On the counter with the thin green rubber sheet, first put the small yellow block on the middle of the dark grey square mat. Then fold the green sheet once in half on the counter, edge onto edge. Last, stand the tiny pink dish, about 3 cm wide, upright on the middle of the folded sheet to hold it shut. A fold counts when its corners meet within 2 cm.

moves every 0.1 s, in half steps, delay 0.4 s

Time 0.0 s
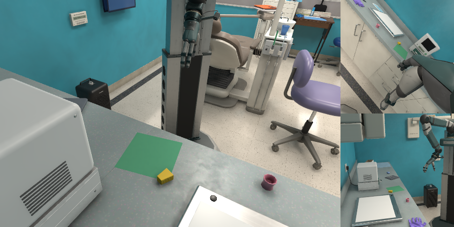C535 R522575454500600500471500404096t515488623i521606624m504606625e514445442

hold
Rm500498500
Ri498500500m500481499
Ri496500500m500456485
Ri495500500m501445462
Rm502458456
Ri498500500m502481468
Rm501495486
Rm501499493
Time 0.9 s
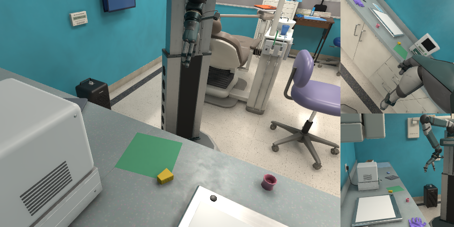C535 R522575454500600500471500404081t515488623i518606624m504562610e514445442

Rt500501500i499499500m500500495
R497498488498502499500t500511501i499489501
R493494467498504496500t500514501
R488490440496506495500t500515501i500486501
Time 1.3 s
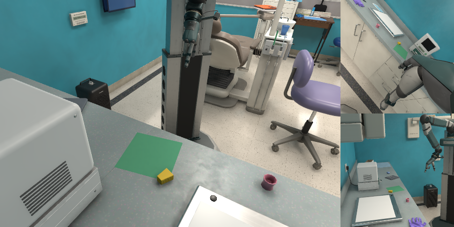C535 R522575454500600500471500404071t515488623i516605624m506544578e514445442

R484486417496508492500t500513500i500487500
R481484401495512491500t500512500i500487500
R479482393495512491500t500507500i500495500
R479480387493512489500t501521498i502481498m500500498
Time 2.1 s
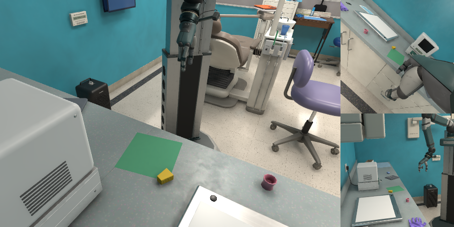C535 R517571426509599494460498408031t515515624i515579625m506544574e517432446

R478482389493514489500m500500502
R478482389493514489500
R478482389493514489500
R477480386493514489500
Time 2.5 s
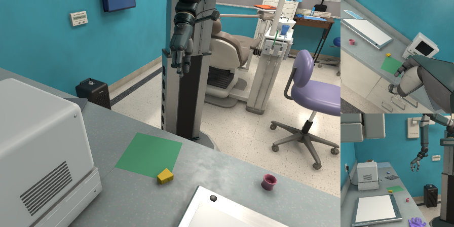C535 R512567402516598488451498413025t515519624i516575625m506544573e518429447

R479482387493514489500
R478482389493514489500
R478482389493514489500
R478480389495512491500
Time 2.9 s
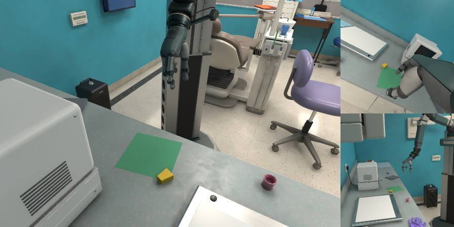C535 R508563378523596482443498418033t515514625i515580626m506544574e518433445

R479482393495508494500
R482484410495504496500
R486488431
R490492457
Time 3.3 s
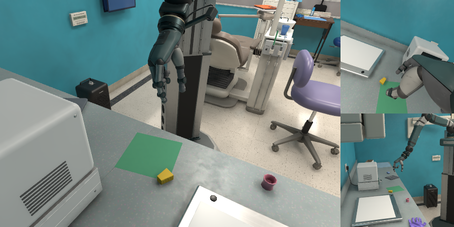C535 R504559355528593477435500424033t515514625i515580626m506544574e518441442

hold
hold
hold
hold
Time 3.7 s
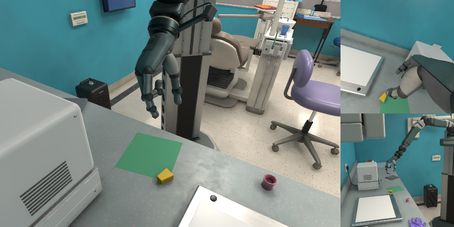C535 R501557340529592475434500425033t515514625i515580626m506544574e518449440

R498504499
R500512500e500514500
R500524500e500526500
R500536500e500536500
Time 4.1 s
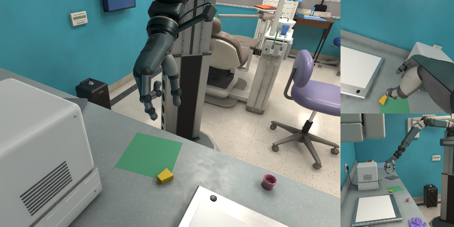C535 R501557340529592474434500425033t515514625i515580626m506544574e518450440

R500546500e500546497
R500556500e500554497
R500550500e500550500
R500546500e500546500
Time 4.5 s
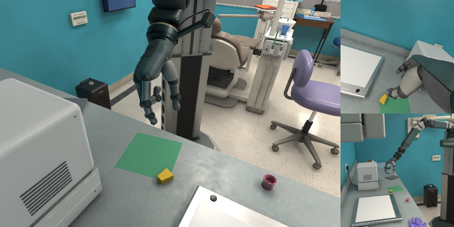C535 R501561339529592474434500425033t515514625i515580626m506544574e518454440

R502544501e500544500
R500544500e500544500
R500542500e500542500
R500542500e500542500
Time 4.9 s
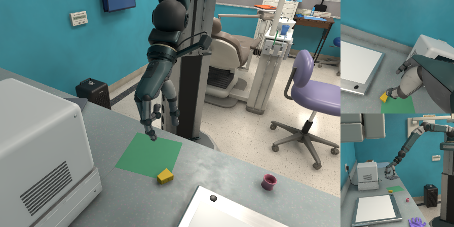C535 R501572339529592474434500425033t515514625i515580626m506544574e518465439

R500542500e500542500
R500540500e500540500
R499538502e500538500
R499538502e500538500
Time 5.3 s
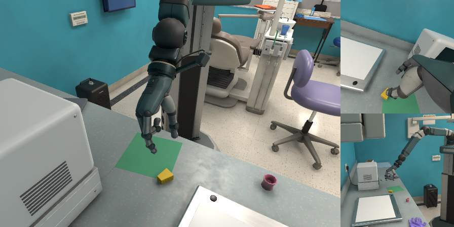C535 R501581339529592474434500425033t515514625i515580626m506544574e518474439

R500540500e500540500
R500538500e500540500
R500540500e500540500
R500536500e500538500
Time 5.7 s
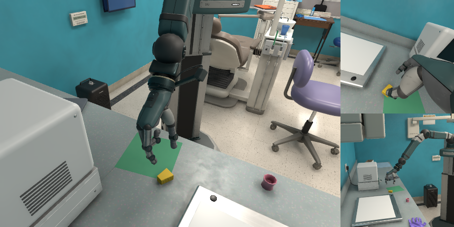C535 R501589339529592474434500425033t515514625i515580626m506544574e518482439

R500528500e500530503
R500516500
R500504500
hold
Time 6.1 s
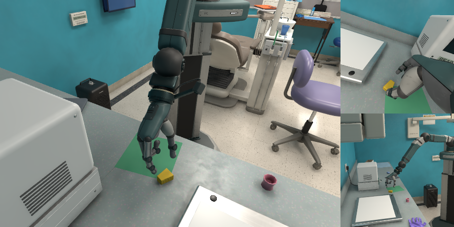C535 R501597339529592474434500425033t515514625i515580626m506544574e518490439

hold
hold
R500504500
R503516500
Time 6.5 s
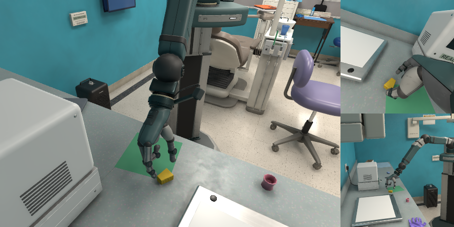C535 R501599339529592474434500425033t515514625i515580626m506544574e518492440

R505530496
R504534495
R504530495
R501518498
hold
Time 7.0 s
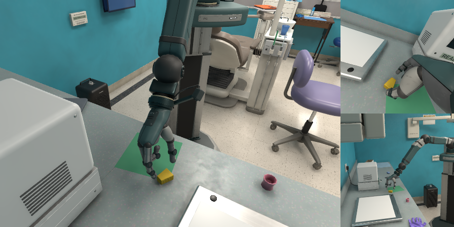C535 R501601339529592474434500425033t515514625i515580626m506544574e518495439

hold
hold
Rt501507500i500495500
hold
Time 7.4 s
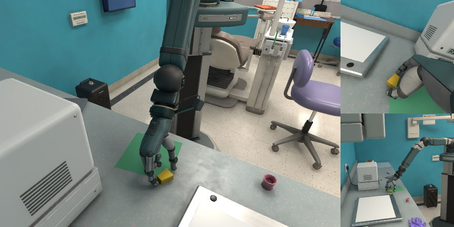C535 R502606338529592474434500425033t515514625i515580626m506544574e518499438

Ri500495500
Rt500505500i500494500
Rt500505500i500494500
Ri500494500
Rt500501500i500498500
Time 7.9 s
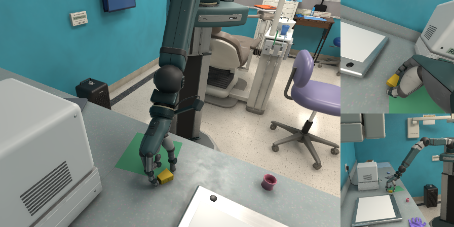C535 R502606338529592474434500425025t515519625i515576626m506544574e518499438

Rt500505499i500494499m500500499
Rt500511497i501490497m500500497
Rt501514496i502486496
Rm500500497
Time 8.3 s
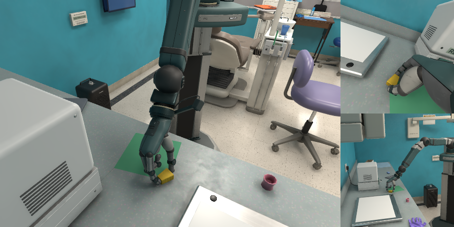C535 R502606338529592474434500425020t516522625i515571626m506544574e518499438

Rt501513497i501487497m500500497
Rm500500497
Rm500500497
hold
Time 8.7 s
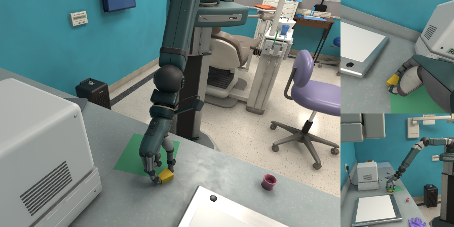C535 R502606338529592474434500425017t515524624i516569625m506544572e518499438

R500490500m500500497
R500470500
R487454510500502500500m500500497
R462446529502506501500
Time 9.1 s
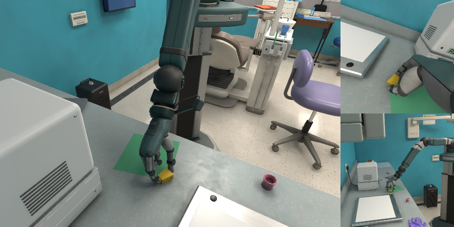C535 R502606338529592474434500425017t515524624i515569625m506544568e518499438

R436458549502510501500
R418476563500516500500m500501498
R410492570500518500500
R406498572500518500500
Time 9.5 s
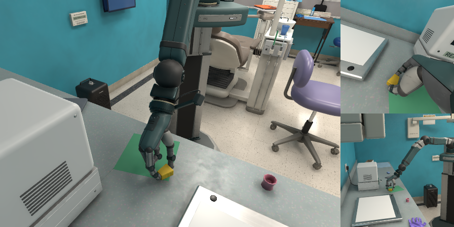C535 R500600340529592474433500425017t515524624i515569625m506544565e517491440

R406500572502518501500
R405500573503518500500
R405500573500520500500
R405500573500520500500
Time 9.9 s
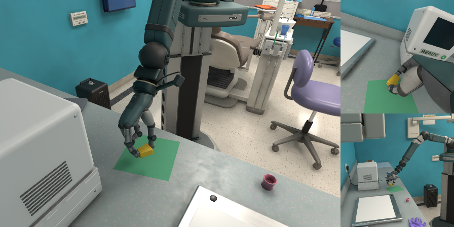C535 R483595353526592471426500433017t515524624i515569625m506545563e508482446

R405502573500520500500
R405502573502520501500
R405500573502520501500
R405500573502520501500
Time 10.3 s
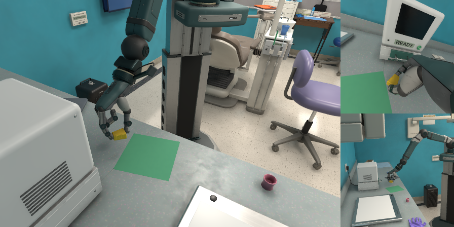C535 R464595367522592467417500444017t515524624i515569625m506545563e499478452

R404500575500520500500
R405500573500520500500
R405500573500520500500
R407500574502520501500
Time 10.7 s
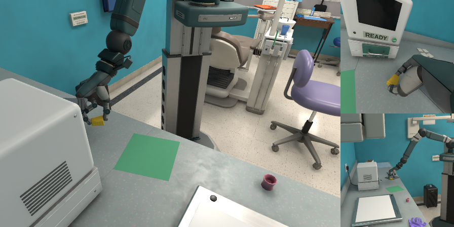C535 R445595382517592465410500456017t515524624i515569625m506545563e490477458

R409502571502518501500
R416506566500518500500
R433518554500514500500
R451532540500510500500
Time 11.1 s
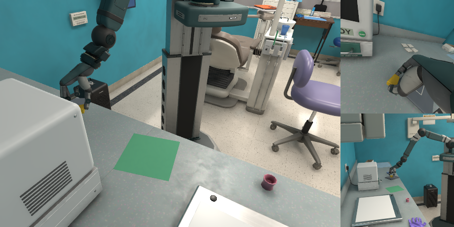C535 R426595397512592463405500469017t515524624i515569625m506545563e481477466

R470538525
R487534510500502500500
R496522505
R499510502
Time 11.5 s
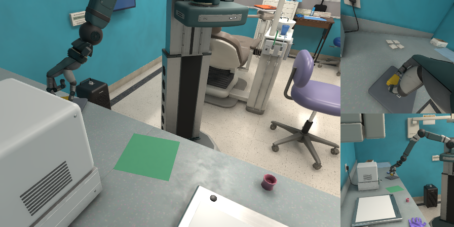C535 R411598409508592462402500480017t515524624i515569625m506545563e475481471

R499502502
hold
hold
R500498500t500507499i501494499
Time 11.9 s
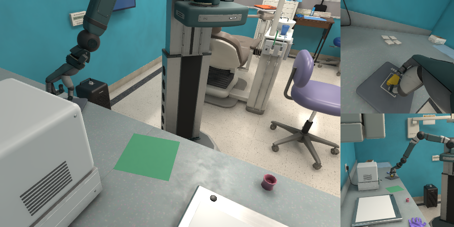C535 R408604411507592462402500482017t515524624i515569625m506545563e473485471

R500496500t501500500i500499500
R500494500t500498500i500502500
R502490501t500496500i500504500
R504476498t500490500i500510500m500499503
R512464494500498500500t500477500i500523500m500499507
